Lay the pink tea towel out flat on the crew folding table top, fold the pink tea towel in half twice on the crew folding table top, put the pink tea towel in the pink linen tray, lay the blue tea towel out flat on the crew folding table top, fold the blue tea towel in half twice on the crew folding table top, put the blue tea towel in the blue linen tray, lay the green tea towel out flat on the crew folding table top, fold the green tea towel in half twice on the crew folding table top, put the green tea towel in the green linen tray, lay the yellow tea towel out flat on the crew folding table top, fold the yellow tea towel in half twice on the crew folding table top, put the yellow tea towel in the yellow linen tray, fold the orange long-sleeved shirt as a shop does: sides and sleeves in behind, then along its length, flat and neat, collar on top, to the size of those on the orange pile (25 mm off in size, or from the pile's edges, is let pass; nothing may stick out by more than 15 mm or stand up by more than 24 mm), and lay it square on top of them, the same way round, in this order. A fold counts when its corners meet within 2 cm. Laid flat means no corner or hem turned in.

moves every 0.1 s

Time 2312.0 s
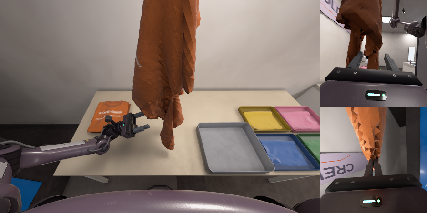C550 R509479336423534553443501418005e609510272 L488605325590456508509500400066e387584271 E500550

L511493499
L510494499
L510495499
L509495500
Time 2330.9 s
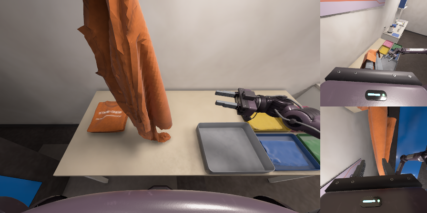C550 R560584338404504527473500404050e632551239 L479489342580538547550500414003e386520274 E500550

R520500495501498504500
R515500497501499503500
R508501497501499502500
R502501498
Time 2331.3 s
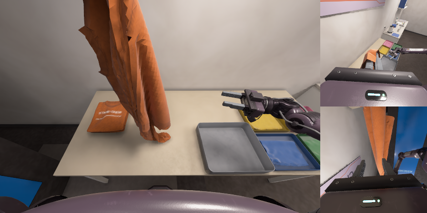C550 R566584337403500525475500403050e631552239 L479489342580538547550500414003e386520274 E500550

hold
hold
R499500498
hold
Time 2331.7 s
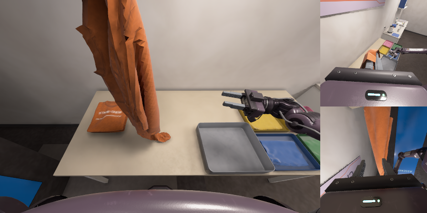C550 R566584337403500525475500403050e632552239 L479489342580538547550500414003e386520274 E500550

hold
hold
hold
hold
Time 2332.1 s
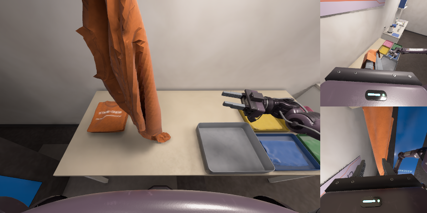C550 R566584337403500525475500403050e631552239 L479489342580538547550500414003e386520274 E500550

hold
hold
hold
hold
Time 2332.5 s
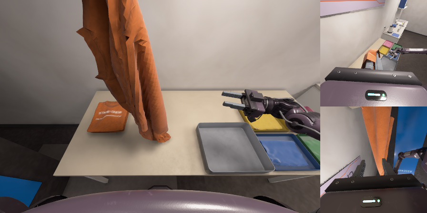C550 R566584337403500525475500403050e632552239 L479489342580538547550500414003e386520274 E500550

hold
hold
hold
hold
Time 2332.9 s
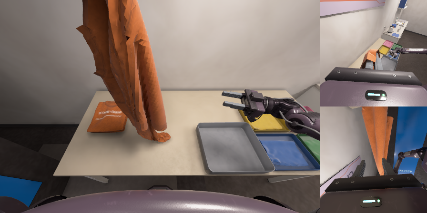C550 R566584337403500525475500403050e632552239 L479489342580538547550500414003e386520274 E500550

hold
hold
hold
hold
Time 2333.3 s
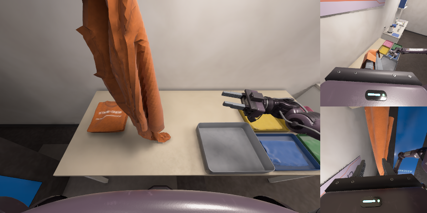C550 R566584337403500525475500403050e632552239 L479489342580538547550500414003e386520274 E500550

hold
hold
hold
hold
